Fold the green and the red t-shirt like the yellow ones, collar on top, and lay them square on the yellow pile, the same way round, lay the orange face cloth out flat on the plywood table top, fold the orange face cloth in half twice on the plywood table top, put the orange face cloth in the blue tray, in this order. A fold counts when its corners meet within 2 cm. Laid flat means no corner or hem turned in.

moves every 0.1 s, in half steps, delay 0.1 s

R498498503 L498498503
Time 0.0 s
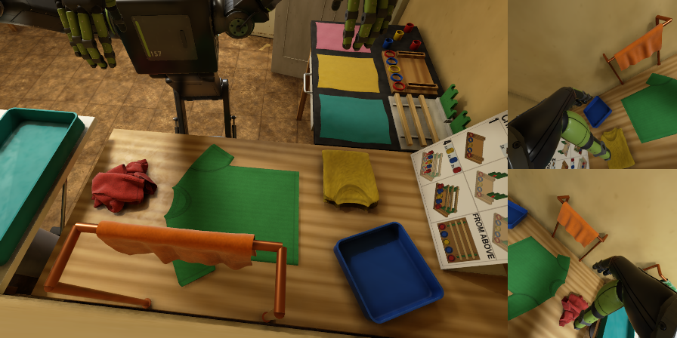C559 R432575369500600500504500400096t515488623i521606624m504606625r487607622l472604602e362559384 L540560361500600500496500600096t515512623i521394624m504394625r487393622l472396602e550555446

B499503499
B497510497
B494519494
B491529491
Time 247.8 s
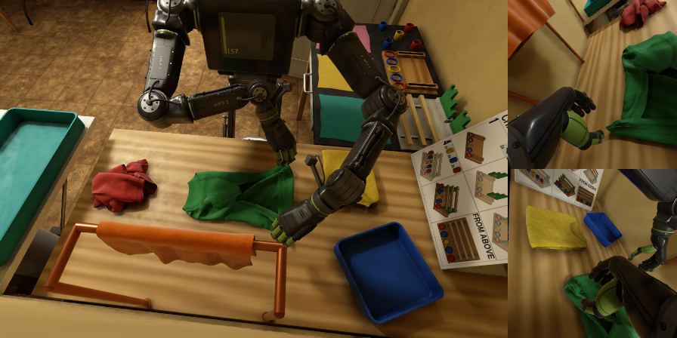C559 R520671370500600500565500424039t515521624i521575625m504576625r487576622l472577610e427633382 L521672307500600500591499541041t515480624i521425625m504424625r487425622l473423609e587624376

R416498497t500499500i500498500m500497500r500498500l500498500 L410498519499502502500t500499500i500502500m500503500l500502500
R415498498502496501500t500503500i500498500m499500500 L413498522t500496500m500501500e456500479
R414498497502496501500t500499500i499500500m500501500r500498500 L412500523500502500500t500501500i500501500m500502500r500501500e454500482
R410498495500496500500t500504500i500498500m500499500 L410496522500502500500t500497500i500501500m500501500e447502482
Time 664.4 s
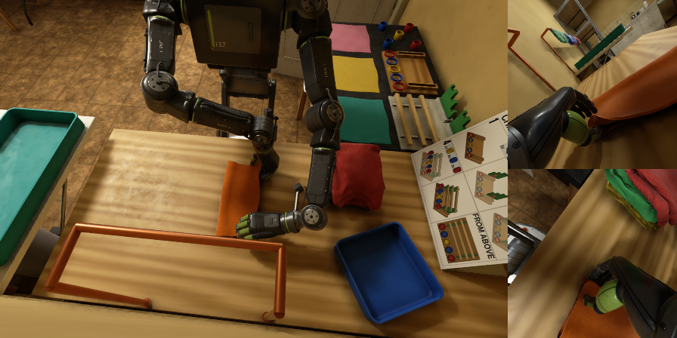C559 R505695372450586510584551483023t515528624i521566625m504566625r488566621l473568610e438621384 L497696314454589499589546502026t515473624i521433626m504432626r488432622l472431609e553639380

R507496500497500493500e495518504 L519498501500500490500
R510492500497500493500e495514504 L524496500501500488500
R512486501499500492500e492514504 L527492500500498486500
R509480501498500489500e489510502 L524488500500500483500
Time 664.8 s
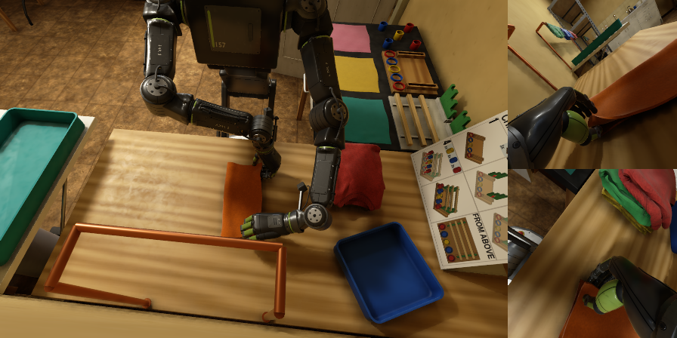C559 R508694371455589509587546482023t515528624i521566625m504566625r488566621l473568610e436624385 L503696313461592499592539503026t515474625i521433626m504432626r488432622l472431609e558637380

R503474502498502489500e480512503 L519482501500500483500
R497468500498504489500e476508503 L512476504500498486500t500500499
R496468502497504490500 L505472506501496488500t500498500
R495470504497504490500 L503470507500496490500
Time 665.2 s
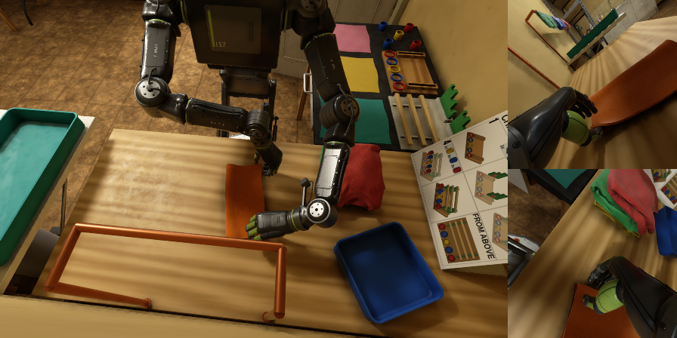C559 R509688371462592508590539480023t515528624i521566625m504566625r488566621l473568610e431625385 L506692313472596499596528504027t515475624i521433626m504432626r488432622l472431609e564633380

R495472504499506492500 L502468504500496493500t500499500
R494474501499506494500 L502468504501496496500
R494478501500506497500 L501472506500496497500
R496482502500504497500 L501480506
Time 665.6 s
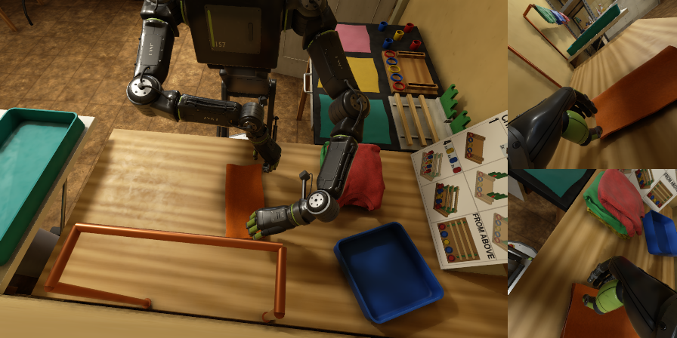C559 R508683371467594509591534476023t515528624i521566625m504566625r488566621l473568610e427623385 L507686313476597498597524507026t515474624i521433626m504432626r488432622l472431609e570630381

R498490503 L499488504500498500500
R498496503 L498494503
hold
hold
hold
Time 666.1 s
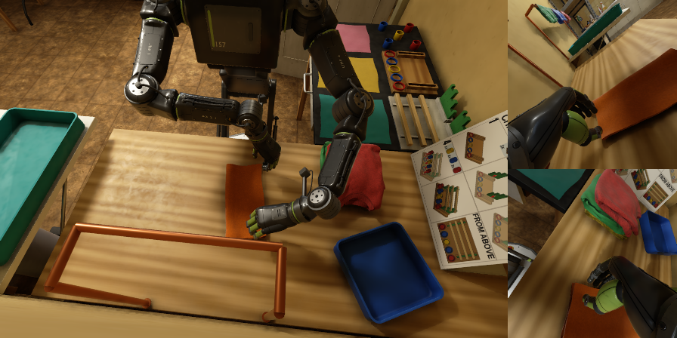C559 R508682371468594509591534475023t515528624i521566625m504566625r488566621l473568610e427623385 L507685313476597498597524508026t515474624i521433626m504432626r488432622l472431609e571630381

hold
L497498500
hold
hold
hold
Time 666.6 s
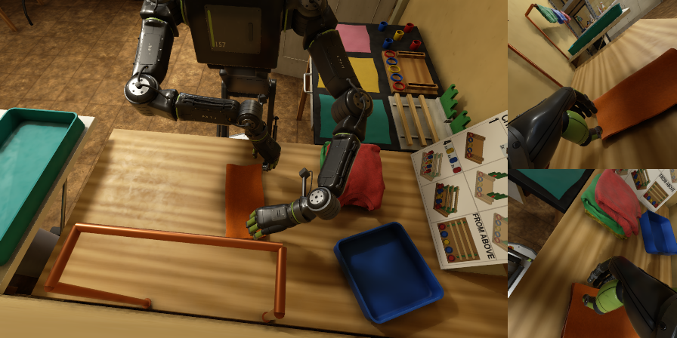C559 R508682371468594509591534475023t515528624i521566625m504566625r488566621l473568610e427623385 L507685313476597498597524508026t515474624i521433626m504432626r488432622l472431609e570630381

R489496505500506497500 L505494511500496500500
R478492506500514493500 L512490518501492498500
R465490507500520490500 L513488529504488498500
R457490509499526487500 L513484537506484499500
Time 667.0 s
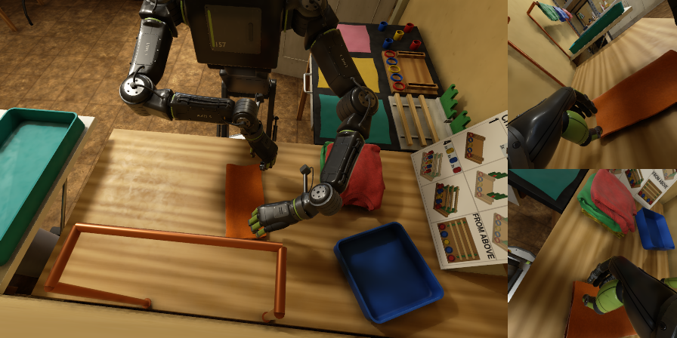C559 R504681372473596512590530467023t515528624i521566625m504566625r488566621l473568610e420624386 L509684316477597498596523514026t515474624i521433626m504432626r488432622l472431609e577629383

R451492509498528486500 L514486542504482498500
R451494509498528486500 L512486545504482498500
R453496511498528486500 L509488549506480499500e552480530
R452496512496528485500 L509490553506478499500
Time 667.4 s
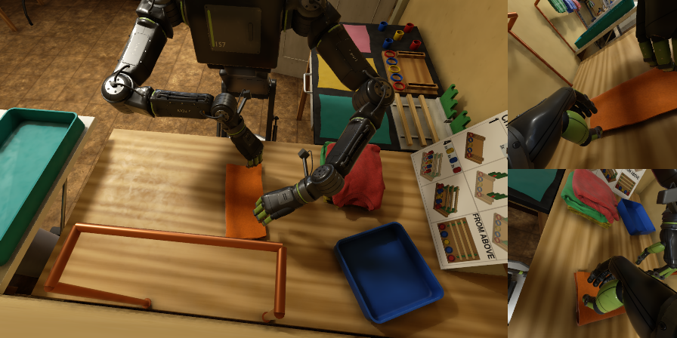C559 R494680374486598514583519448023t515528624i521566625m504566625r488566621l473568610e405627391 L512681326479598498594521528026t515474624i521433626m504432626r488432622l472431609e589626390

R452496515495528487500e434510534 L507492559504478498500
R451498517494528488500e439510537 L505492565504476498500i500499500l500499500
R450500516492528487500e440514543 L500494572504474498500
R450502516491526489500t500498500i500502500m500502500r500502500l500502500 L491496577504474498500t500502500i500498500m500498500r500498500l500498500
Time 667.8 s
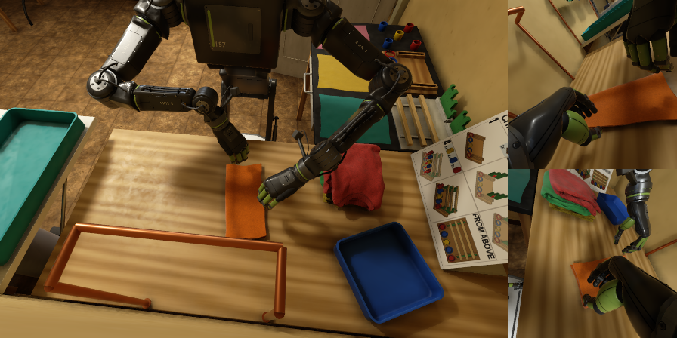C559 R484680377499599511571508430023t515528624i521566625m504566625r488566621l473568610e391630400 L514680339481598497587518546027t515474624i521432626m504432626r488432622l472430609e600620398

R451502517490524490500 L479500581504474498500
R453504513491524491500t500496500i500504500m500504500r500504500l500504500 L468504583504474498500t500503500i500497500m500497500r500496500l500497500
R459506513493522493500 L461506578504476498500
R465508512492518494500t500495500i500505500m500505500r500505500l500505500 L459506571504476498500t500504500i500496500m500496500r500496500l500496500
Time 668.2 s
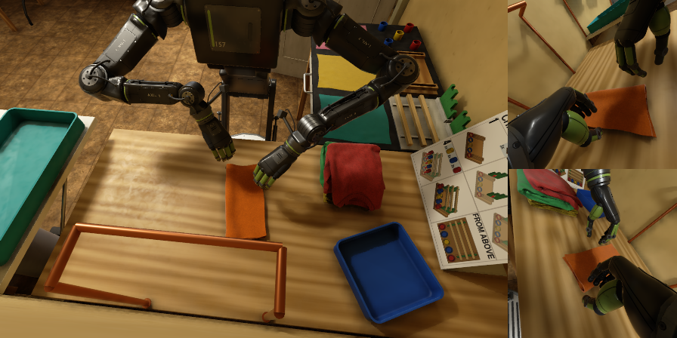C559 R475681380508600503558498418030t515525624i521569625m504569625r488569621l473571610e381634411 L508681357483598496577516561032t515477624i521430626m504429626r488429622l472427609e604622403

R467510511492516494500 L454508571504478498500t500503500m500497500
R469510512492516494500t500495500i500505500m500505500r500505500l500505500 L450510570502480497500t500504500i500496500m500496500r500496500l500496500
R470510511493514495500 L448510566501480498500
R473508510495512497500t500496500i500503500m500503500r500504500l500504500 L449508562501480498500t500503500i500497500m500497500r500497500l500497500
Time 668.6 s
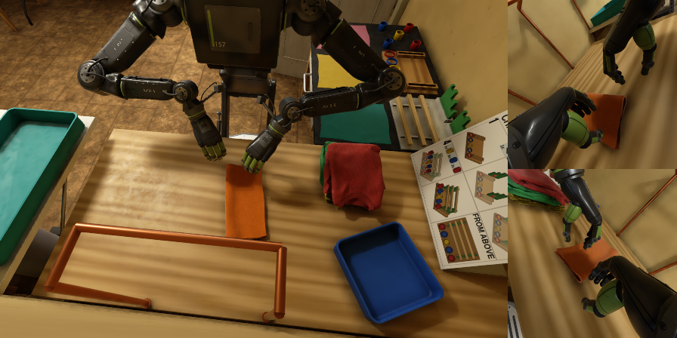C559 R468683382512599496547491412040t515520624i521575625m504574625r488575621l473577610e375637420 L498684372485599496567513573040t515481624i521425626m504425626r488425622l472423609e598634402

R479508509496510499500 L458504549501484498500
R487506508496508499500 L470504535501490498500
R495502504 L485502521
R499500502
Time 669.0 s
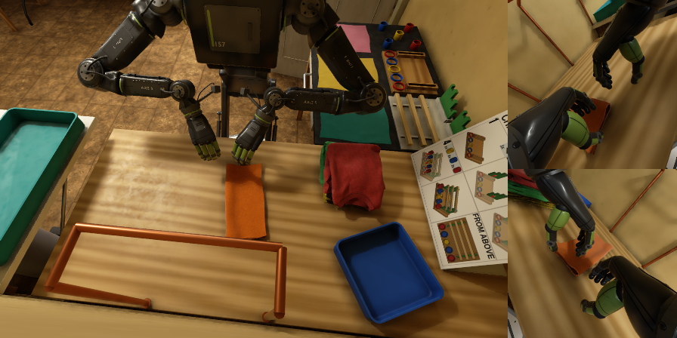C559 R465685383513599493542488410044t515517624i521576625m504576625r488577621l473579610e373638424 L491685380486599495560512579044t515482624i521424626m504423626r488423622l472421609e590642401

L502498501500500500500
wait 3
L502500501
R502498501
hold
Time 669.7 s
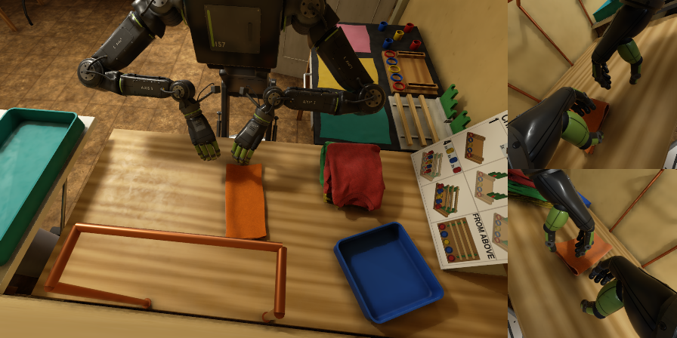C559 R465685383513599493542488410044t515517624i521576625m504576625r488577621l473579610e373638424 L492685380486599495560512579044t515482624i521424626m504423626r488423622l472421609e590642401

hold
hold
B502500505
B508500520
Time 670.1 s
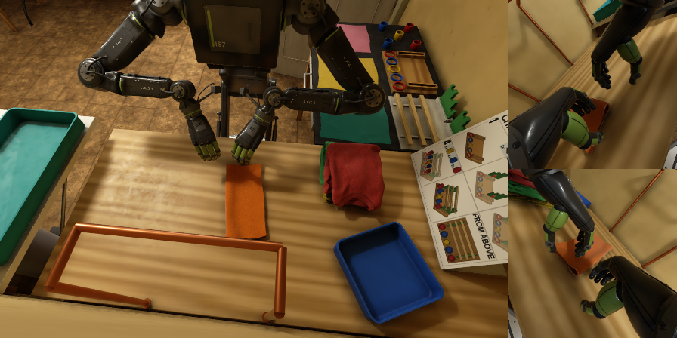C559 R466685382513599493543488410044t515517624i521576625m504576625r488577621l473579610e373638423 L492685380486599495560512579044t515482624i521424626m504423626r488423622l472421609e591642401

L500500500 B515501537
B519502547
B519501546
B515501534
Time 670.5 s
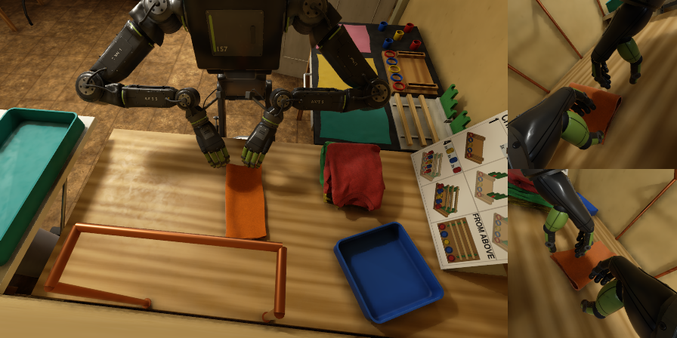C559 R476685372513599495553488416044t515517624i521576625m504576625r488577621l473579610e379638402 L503685373487599494550512586044t515482624i521424626m504423626r488423622l472421609e598642407

B507500516
hold
hold
hold
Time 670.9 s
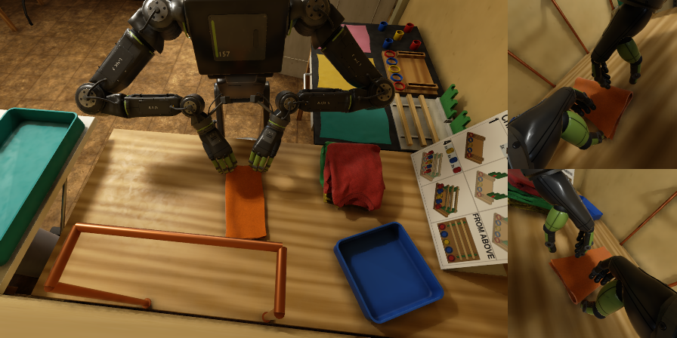C559 R478685371513599495556488418044t515517624i521576625m504576625r488577621l473579610e381638397 L505685372487599493547512587044t515482624i521424626m504423626r488423622l472421609e599642409

hold
hold
hold
hold
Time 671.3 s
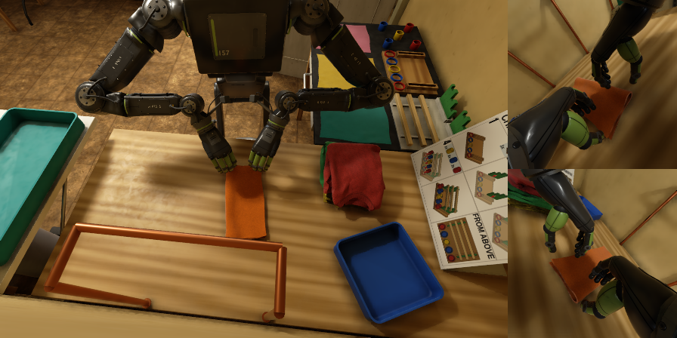C559 R478685370513599495556488418044t515517624i521576625m504576625r488577621l473579610e381638397 L505685372487599493547512587044t515482624i521424626m504423626r488423622l472421609e599642408

hold
hold
R502508504 L499508502
R505518503497502500500 L498520503498498499500
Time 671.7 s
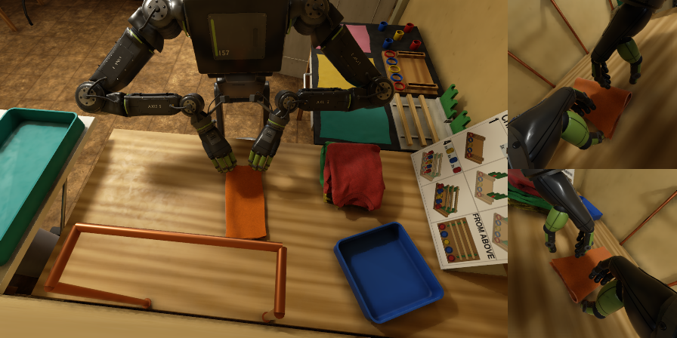C559 R478686371513599495556488418044t515517624i521576625m504576625r488577621l473579610e381639397 L505686372487599493547512587044t515482624i521424626m504423626r488423622l472421609e599643409

R507530507497504500500 L495532507497496500500
R507538510497504500500 L496540509496496499500
R507534507497504500500 L496536509497496498500
R505524506497504500500 L498526506
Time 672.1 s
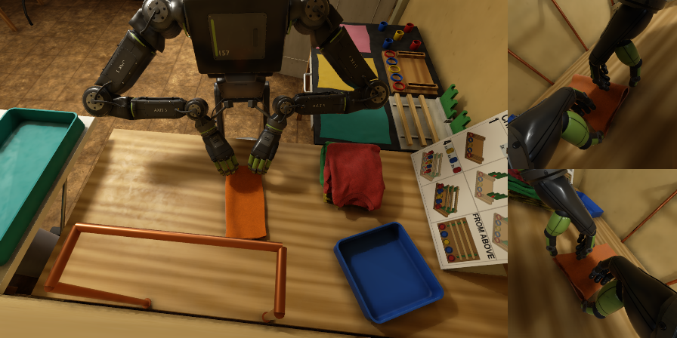C559 R480693372513599493553487416044t515517624i521576625m504576625r488577621l473579610e384644399 L504694373488599491545513588044t515482624i521424626m504423626r488423622l472421609e597648412

R502512504 L499514502
hold
hold
hold
hold
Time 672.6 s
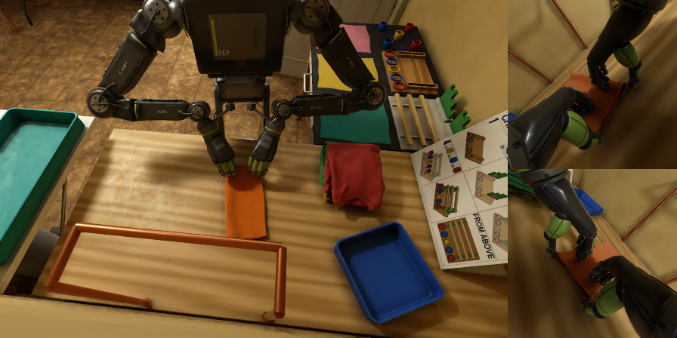C559 R480695372513599492553486416044t515517624i521576625m504576625r488577621l473579610e384646400 L504696373489599491544513589044t515482624i521424626m504423626r488423622l472421609e596649412

hold
R502500501 L500500503
R502504501 L499504502
R500504503 L500506500
R500504503 L499504502
R500504500 L499504502
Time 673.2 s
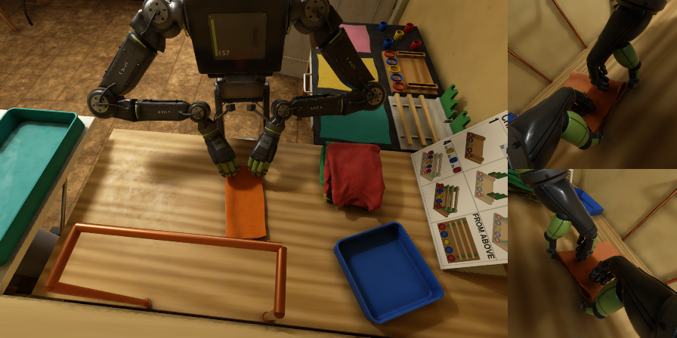C559 R480696372513599492553487416044t515517624i521576625m504576625r488577621l473579610e384646400 L504697373489599491544513589044t515482624i521424626m504423626r488423622l472421609e596649413

R500506500 L499504502
R502506501 L499506502
R502504501t500502500r500496500l500496500 L499506502t500498500i500501500m500501500r500505500l500505500
R502504501497500500500t500506499i500498500m500499500r500494500l500494500 L499506502497500500500t501493499i500504499m500502499r500507500l500506500
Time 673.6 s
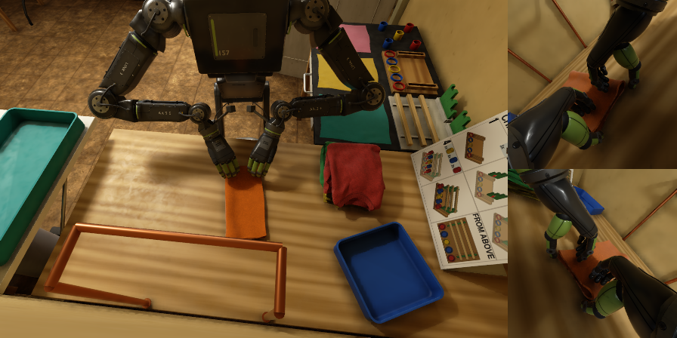C559 R481697372513599492553486416044t515517624i521576625m504576625r488577621l473579610e385647400 L503698373488599491544514589044t514483624i521424626m504424625r488423622l472421609e596650413

R499506502t501512498i500495500m500498500 Lt501487498i500507499m500504499
R499506502496500499500t502521496i500490499m500495499 L500506503496500499500t503477495i500511498m500506499
R498504499496500499500t502521495i500490498m500494499r500498500l500498500 Lt503471491i499515497m500508498l501502500
R500502500496500499500t502523493i500486497m500492498r500497500l500497500 L502502501496500499500t502476492i499514497m500509498r500503500l501503500
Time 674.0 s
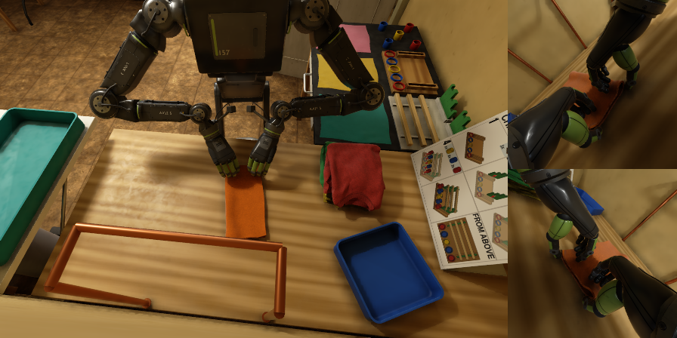C559 R481698372513599489553484417025t516532622i521570625m504573624r488571621l473573610e385648401 L503698373488599488545516588022t516467622i521432624m504427625r488430622l472427609e596651414

R499502502496500499500t501518493i500487496m500491498r500496500l500495500 L500502503496500499500i500511497m500509498r500504500l500505500
R498502503496500499500t501513495i500489497m500492498r500495500l500495499 L502504504496498499500i500510497m500507499r500506500l500506500
R498504503496500502500i499490498m500493499r500495500l500495499 L502504504496498499500t501491497i500511497m501506499r500505500l500505500
R499504502496500502500t500509497i499490498r500496500 L502504504497500500500i499512497m500506499r500505500l500504500
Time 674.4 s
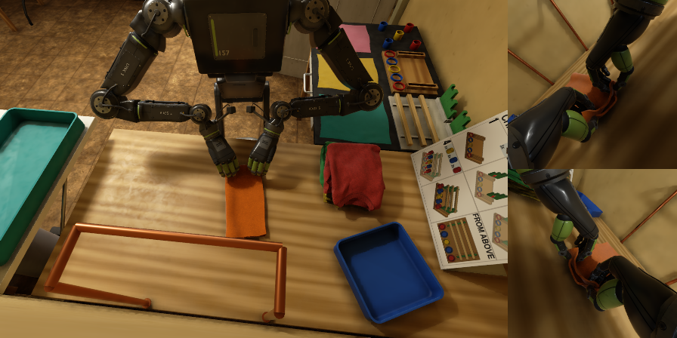C559 R481698371514598486553481417004t518546618i521563623m504566623r488567621l473568609e385649402 L503698373488598485544519588003t517454618i521437623m504435623r488434622l472433610e596652415

R499504502497500500500t500510496i499489497m500493499r500496500l500497500 L500504503497500500500t501490496l500503500
R496506502497502500500t501512495i500488496m500492498r500496500l500497500 L502506501496500499500t501489495i499513496m500506499r500504500l500503500
R496506502497502500500r500496500l500497500 Lt501487495i500514496m500506499l500503500
R497504500497500500500t501513494i500487496m501492498 L503506502498500499500
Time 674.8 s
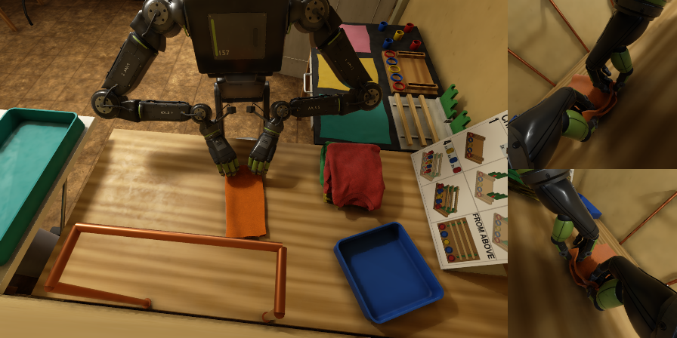C559 R481698371513598483553478418002t518546619i521562624m504565624r488563622l472564609e385649403 L503699373488597481545522587001t517454619i520438624m504438623r488439622l472437610e596652416

R497506500497500500500i499487496l500498500 L503506502497498498500t501487494i500514495m500506498r500502500l500502500
R497506500497502500500m501492498r500498500 L503506502497498498500t501486494i500516495m501507498r500503500l500502500
R497506500497502500500t500514494i499487496m500492498r500498500 Lt501486493m501508498
Ri499486496m500491498l500499500 L502506501500500500500
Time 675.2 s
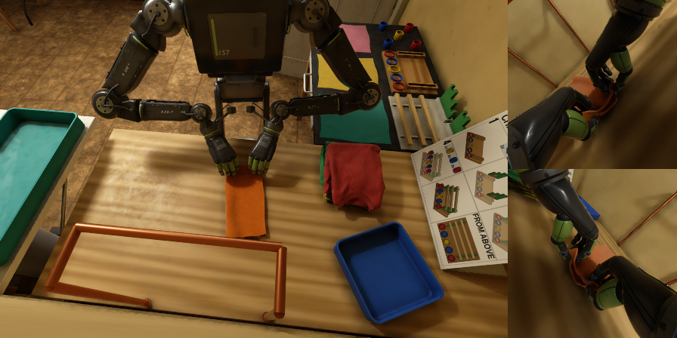C559 R481698371514597480553476419002t518546619i521562624m504564625r488561622l472562609e385650404 L503699373488597478544525586001t517454619i521438625m504438624r487441622l472440610e596653417

Rt501515493i499486495m500491497r500498500l500499500 Lt501485493r500502499l500501500
Ri499485495r500497500l500498500 Lt501484493i499517494m500508497l500501500
Rt501516493m501490497
Lr500502500l500501500
Lt500483492m500509497l500501500
Rt501517492i499484494m500490496r500498499l500499500
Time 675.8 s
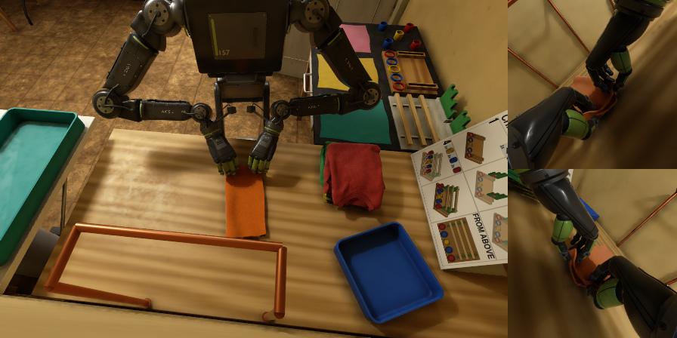C559 R481698371514597479553475419001t517547620i520562625m503563626r488557622l472559609e385650404 L503698373488597478544525586000t518453620i522438626m504439625r487444622l472442610e596653417

Rm500489496l500498500 Ll500501500
Li498518494
Ri500483494
hold
Li499519493m500509497r500502500l500501500
R496506499r500499500 L503506500t501482491
R496502499503500502500 L503502500504498498500
R494496498508500503500 L503496500507498497500
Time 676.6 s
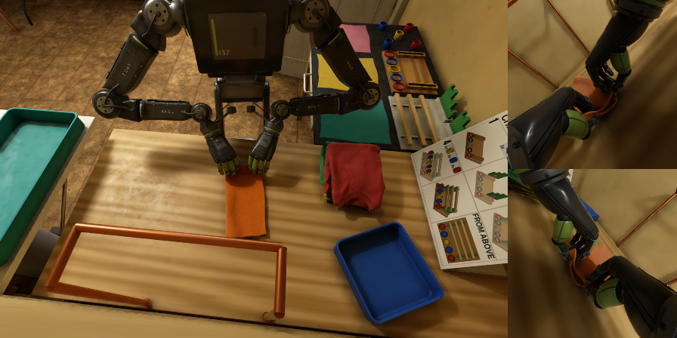C559 R481698371514597480553475419001t518546620i521562625m503563626r488556621l472558609e385650404 L503698373488597478544525586000t518454620i521438626m504440625r487445622l472443609e596653417

R495488497509502504500t501518491r500499500 L502490497510498497500m501509496
R496484495508502503500 L502484497508498499500l501501500
R499480494509500501500i499482494l500499500 L502480497508500499500r500501500
R501480496509500501500 L501480496508500499500i499520493
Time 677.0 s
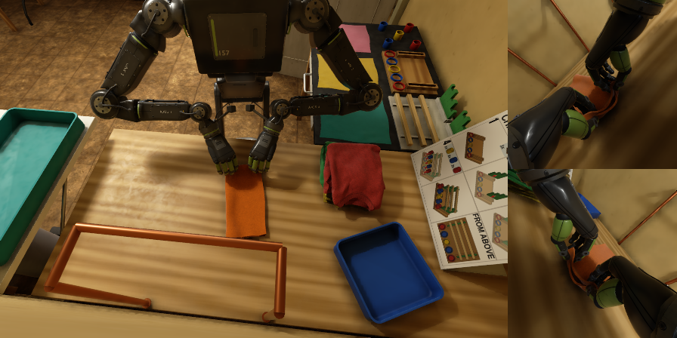C559 R481695370512598486553482417000t518546621i521562626m503560625r488555621l472557609e385647401 L503695372489598485544519588000t518454621i521438626m504441625r487446622l473444610e596651414

R501478496507500500500m501491496r500499500 L501480496509500501500
R499480494507500500500t501520490i499482493l500499500 L501478496509500501500t501481491m500508497
R499480494507500500500m501491496 L501478496507500500500m500508497
R499482494506500499500r500499500 L499482494504500501500t500480490r500501500l500501500
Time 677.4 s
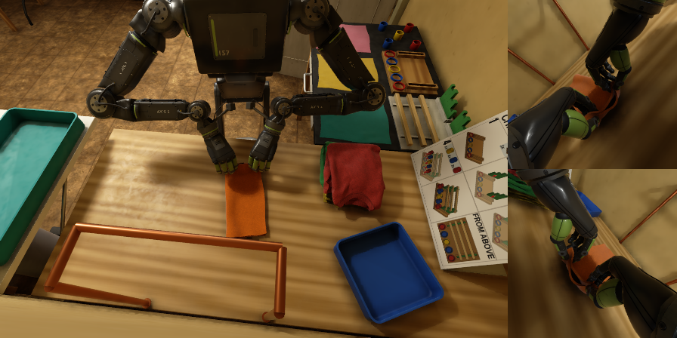C559 R481691369512599492553487416000t519546621i522561626m504560625r488554621l472556609e385645398 L503691371489599491544513589000t519454621i523439626m504443624r487446622l473444609e596648410

R501486496504500501500i498482493 L501488496504500501500t500479490i497520492m500507497
R500492500 L500492497i497521492
Rm501491497 Lr500501500
Lm501507497l500501500
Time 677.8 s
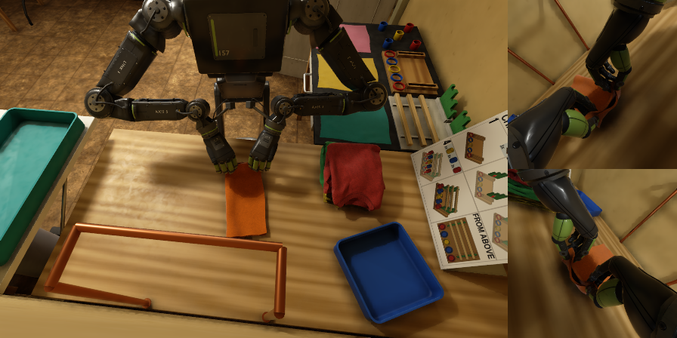C559 R481690368511599494553489416000t518546621i521561626m504559625r488554621l472556609e385643397 L503690370489599493544511589000t518453621i522438627m504444624r487448622l473445609e596647409

Rl500499500 Lr500501500
Ri499481493m500491496 L502498501
R501494498501500498500r500499500 L501494498
R503486492503500500500 L502486494503500500500t500479489
R502476484504500501500t501521489 L501476488504500501500
R502468480507500500500m501491496 L504468478507500500500
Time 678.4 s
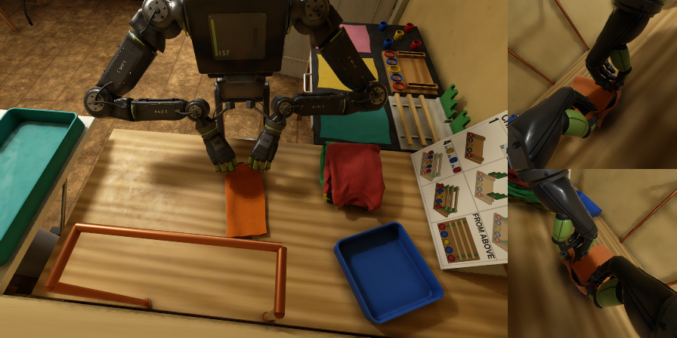C559 R481688367512599495553490416000t518545621i520561626m504558625r488553621l472555609e385642395 L504688369489599494544510589000t518453621i522438627m504444624r487448622l473446609e596646408

R501464474508500499500 L505466472510500500500
R501466471511500498500e501466474 L504468466512500501500e502466470
R500470468513500499500 L503470465512502501500
R500472466512500501500 L504472464512502501500
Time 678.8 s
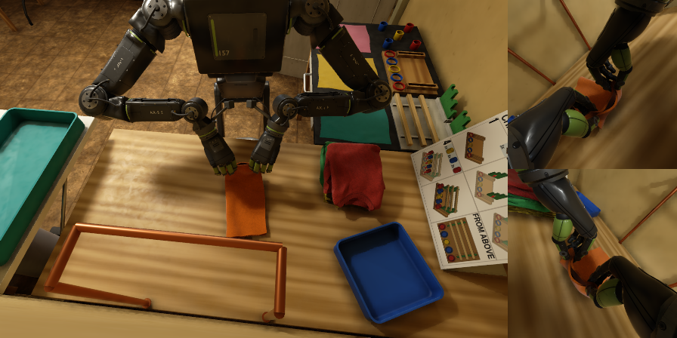C559 R481681361512599503553496415000t518545621i520561626m504558625r488553621l472555609e386635390 L504682363488599502544503590000t518454622i522438627m504444624r487448622l473446609e596639401

R501474464512500501500t501522489 L504474464512500501500
R501476461512500501500 L502478462512500501500
R500478458512500501500 L501480461512500501500
R501480457512500501500l500499500 L502482460512500501500
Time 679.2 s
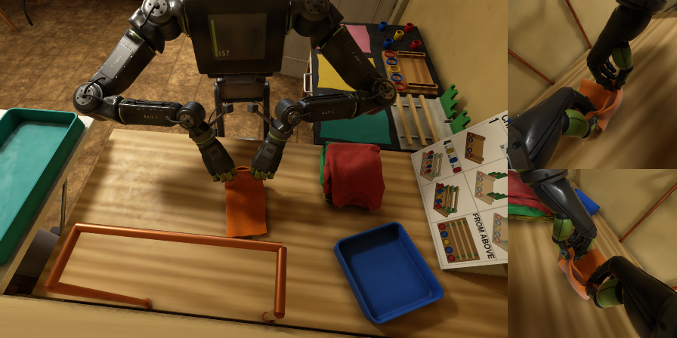C559 R481676353512599512553504415000t518545622i520561626m504558625r488553621l472555609e388630385 L505677354488599511545496589000t518454622i522438627m504444624r487448622l473446609e594635396

R503484458512500501500i500480492m500491496 L503486458512500501500
R503488458513500499500 L503488458512498501500
R504494456513502499500 L503492458514498500500i498522492
R504500456513502502500 L503498458514500500500
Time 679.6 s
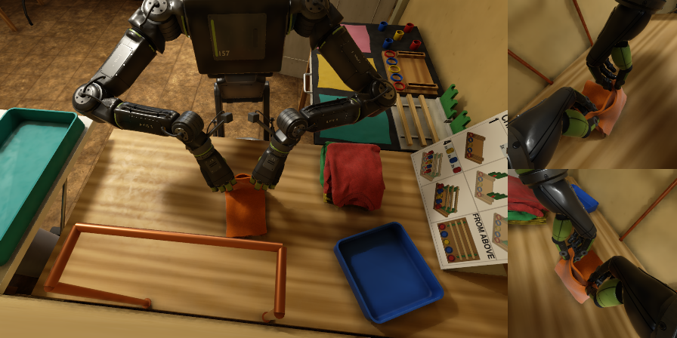C559 R482673343512597522553512416000t518545622i520560626m503558625r488553621l472554609e392628381 L505674345487597521544487589000t518454622i522438627m504444624r487448622l473446609e590632391

R503502455513500502500r500499500 L504502456512500501500l500501500
R504504456513500499500 L504504456512500501500m500507497r500501500
R503508458513500499500e531492481 L504508456512500501500t500478488
R503508458512500501500 L503510458512500501500
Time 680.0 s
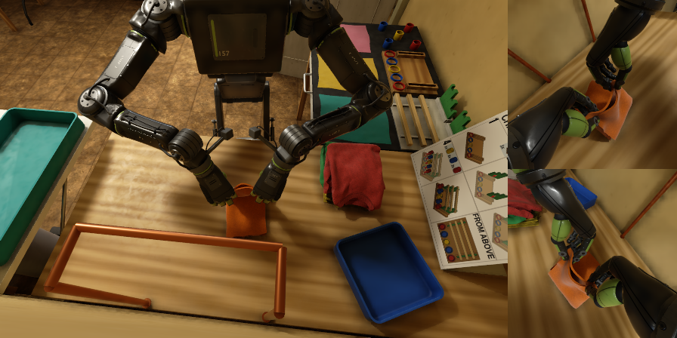C559 R483675334511594532552522418000t518545622i520560626m503557625r488552621l472554609e399626377 L506675335487594531544478587000t519454622i524439627m504446624r487449622l473447609e584631387

R501508464509500501500 L503510465512500501500t500477488
R501510474507500500500 L501508474507500500500
R500506486504500501500 L500504486503500500500i496522491
hold
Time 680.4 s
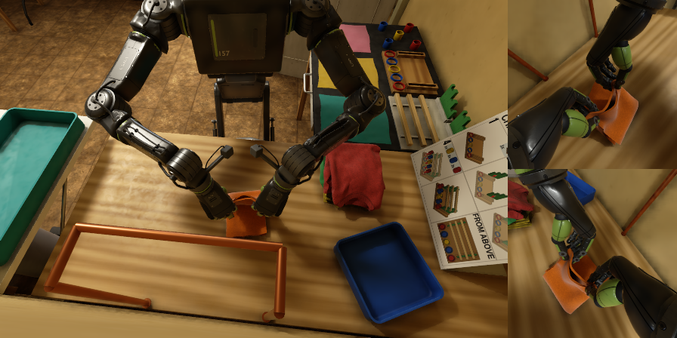C559 R483677326511591539553528420000t518545622i520560626m503557625r488552621l472554609e404626374 L506677328486592538545472585000t519454622i524439627m504447624r487449622l473447609e579631384

Ll500501500
Lm501505498r500501500
hold
R500500497 L500502497502500501500
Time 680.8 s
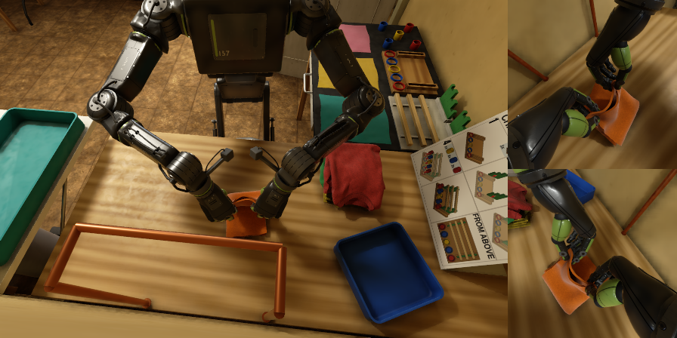C559 R483677326511591539552528420000t518545622i520560626m503557625r488552621l472554609e404626374 L506677328486592538545472585000t520454622i527440627m504448623r487450622l473448609e579631384

R499504492503500500500 L500504493504500501500
R499508484506500499500 L499506487504500501500
R497514476507500500500 L498510482506498499500
R497516473507500500500 L499514477507498500500
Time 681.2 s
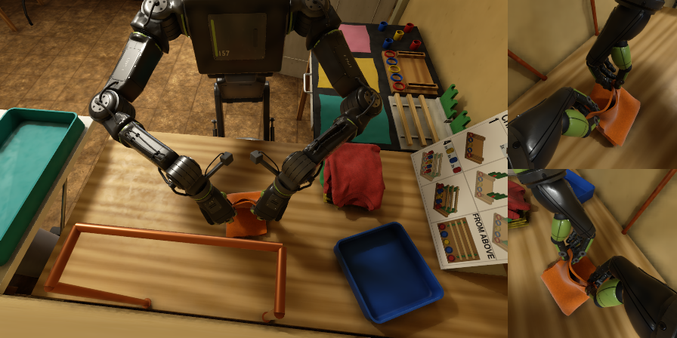C559 R483679323511590542553530421000t518545622i520560626m503557625r488552621l472554609e408627373 L506679326486590541545469584000t520454622i527440627m504448624r487450622l473448609e576631382

R499516474506500502500 L499516477507500500500
R497518476506500502500 L499518477507500500500
R499518477507500500500 L500520480507500500500
R498520479507500500500 L500522483506500502500
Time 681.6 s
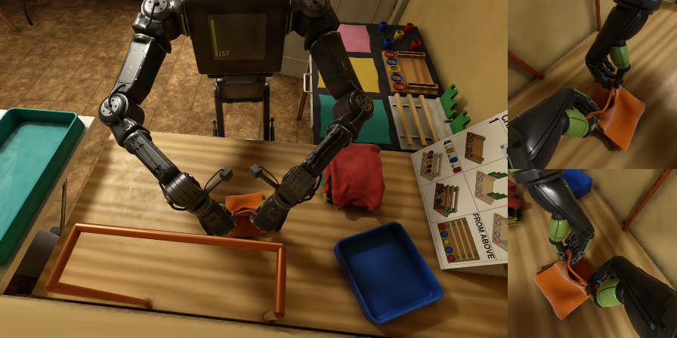C559 R482683317510588547552535422000t518545622i520560626m503557625r488552621l472554609e415628371 L506683320486588546544464582000t520454622i527440627m504448624r487450622l473448609e569631379

R500522480506500502500 L502522484504500501500
R500524483504500501500t501523488 L502524484506500499500
R500522483504500501500 L500526486506500499500
R499520484504500501500 L500524490
